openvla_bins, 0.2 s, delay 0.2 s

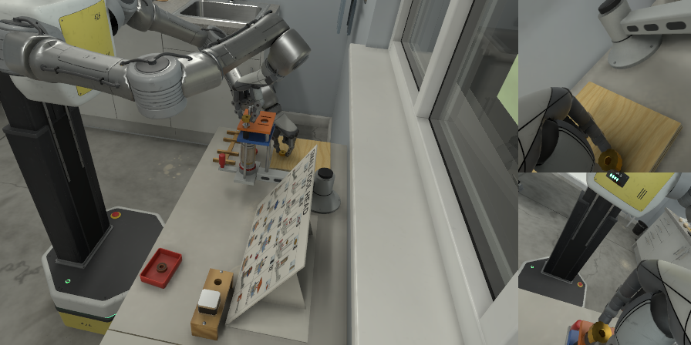R -36 -159 1045, -6 79 61, -86 -34 37, 11, tips 15 31 134, 17 68 135, 7 48 68, -11 47 60. L 90 -79 1397, -5 79 61, -86 -35 38, 12, tips 15 -30 134, 17 -68 135, 7 -49 68, -11 -47 60. Base. Camera 816, 5 -79 -61

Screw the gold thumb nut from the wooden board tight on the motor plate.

127 130 130 128 128 128 0 128 128 128 128 128 128 128 128 128 128 128 128 128 128 128 128 128 128 0 128 128 128 128 128 128 128 128 128 128 128 128 128 128 128
